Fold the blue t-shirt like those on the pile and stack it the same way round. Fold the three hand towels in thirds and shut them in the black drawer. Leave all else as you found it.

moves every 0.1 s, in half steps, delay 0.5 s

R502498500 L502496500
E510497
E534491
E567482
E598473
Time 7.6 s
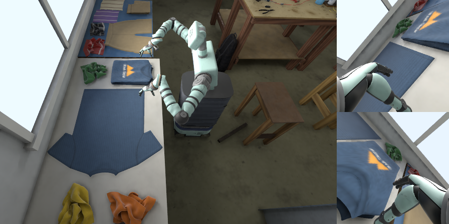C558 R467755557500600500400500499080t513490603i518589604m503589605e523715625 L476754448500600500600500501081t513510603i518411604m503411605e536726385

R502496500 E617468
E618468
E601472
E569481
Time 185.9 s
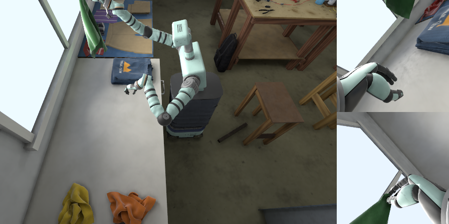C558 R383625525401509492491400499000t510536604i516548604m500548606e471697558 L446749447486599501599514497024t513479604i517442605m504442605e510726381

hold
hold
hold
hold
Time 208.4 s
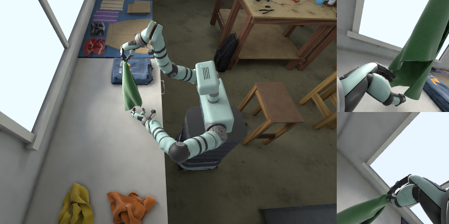C558 R457649421474597498404474492000t510538603i518548604m503539603e516679438 L466740405494542591600500507044t513489605i517432606m503432606e525684316

L502510528
L500508524
L502502514
hold
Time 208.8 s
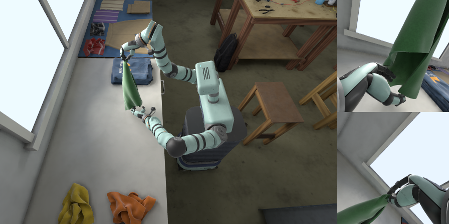C558 R457649421474597498404474492000t510538603i518548604m503539603e516679438 L465742410493542591600500507044t513489605i517432606m503432606e523684320

hold
L502498500
hold
hold
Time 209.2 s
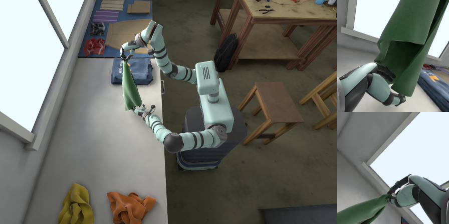C558 R457649421474597498404474492000t510538603i518548604m503539603e516679438 L465744416493542591600500507044t513489605i517432606m503432606e520685326

hold
hold
hold
hold
hold
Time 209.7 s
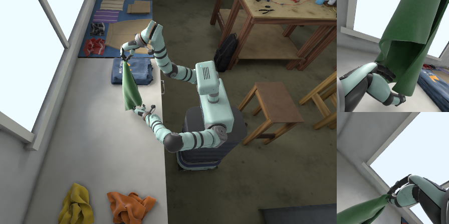C558 R457649421474597498404474492000t510538603i518548604m503539603e516679438 L465744415493542591600500507044t513489605i517432606m503432606e520685326

hold
hold
hold
hold
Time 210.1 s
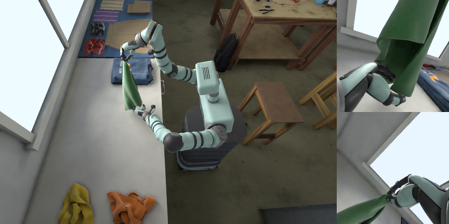C558 R457649421474597498404474492000t510538603i518548604m503539603e516679438 L465744415493542591600500507044t513489605i517432606m503432606e520685326

L504494502t500494500i500506500m500506500
L506492504
L506492504t500494500i500506500m500506500
L506494504t500495500i500507500m500506500
Lt500496500i500507500m500506500
Lt500496500i500507500m500506500
